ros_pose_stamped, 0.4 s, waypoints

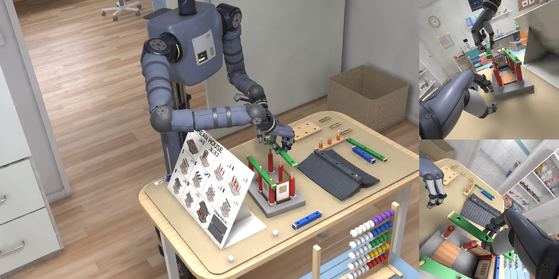R 571 -132 204, 3 3 -100, 46 89 4, 13, tips 15 26 125, 24 55 126, 5 54 125, -10 43 56, -22 42 51. L 411 -20 122, 19 -43 -88, -89 30 -34, 31, tips 15 -23 124, 23 -69 125, 6 -70 125, -10 -40 66, -21 -39 59. Base. Camera 1393 -1426 1263, -56 62 -55, 77 63 -9
right_pose: {position: {x: 0.5714, y: -0.1317, z: 0.2040}, orientation: {x: 0.236, y: 0.972, z: 0.018, w: 0.013}}
right_gripper: {position: 0.0128}
right_thumb: {thumb_x: 0.0145, thumb_y: 0.0264, thumb_z: 0.1249}
right_index: {index_x: 0.0235, index_y: 0.0546, index_z: 0.1255}
right_middle: {middle_x: 0.0051, middle_y: 0.0537, middle_z: 0.1253}
right_ring: {ring_x: -0.0098, ring_y: 0.0429, ring_z: 0.0556}
right_little: {little_x: -0.0220, little_y: 0.0416, little_z: 0.0505}
left_pose: {position: {x: 0.4113, y: -0.0195, z: 0.1218}, orientation: {x: 0.539, y: -0.806, z: 0.240, w: 0.042}}
left_gripper: {position: 0.0313}
left_thumb: {thumb_x: 0.0145, thumb_y: -0.0233, thumb_z: 0.1242}
left_index: {index_x: 0.0233, index_y: -0.0694, index_z: 0.1250}
left_middle: {middle_x: 0.0060, middle_y: -0.0698, middle_z: 0.1252}
left_ring: {ring_x: -0.0098, ring_y: -0.0402, ring_z: 0.0660}
left_little: {little_x: -0.0211, little_y: -0.0390, little_z: 0.0595}
base: {forward: 0.0000, left: 0.0000, turn_left: 0.000}

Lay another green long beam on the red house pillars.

right_pose: {position: {x: 0.5716, y: -0.1329, z: 0.1780}, orientation: {x: 0.236, y: 0.972, z: 0.018, w: 0.014}}
right_gripper: {position: 0.0000}
right_thumb: {thumb_x: 0.0157, thumb_y: 0.0442, thumb_z: 0.1199}
right_index: {index_x: 0.0222, index_y: 0.0483, index_z: 0.1232}
right_middle: {middle_x: 0.0054, middle_y: 0.0436, middle_z: 0.1202}
right_ring: {ring_x: -0.0099, ring_y: 0.0431, ring_z: 0.0554}
right_little: {little_x: -0.0217, little_y: 0.0416, little_z: 0.0504}
left_pose: {position: {x: 0.4111, y: -0.0198, z: 0.1219}, orientation: {x: 0.539, y: -0.806, z: 0.240, w: 0.042}}
left_thumb: {thumb_x: 0.0146, thumb_y: -0.0234, thumb_z: 0.1243}
left_index: {index_x: 0.0233, index_y: -0.0689, index_z: 0.1250}
left_middle: {middle_x: 0.0060, middle_y: -0.0698, middle_z: 0.1251}
left_ring: {ring_x: -0.0098, ring_y: -0.0402, ring_z: 0.0662}
left_little: {little_x: -0.0209, little_y: -0.0390, little_z: 0.0595}
base: {forward: 0.0002, left: 0.0000, turn_left: 0.000}
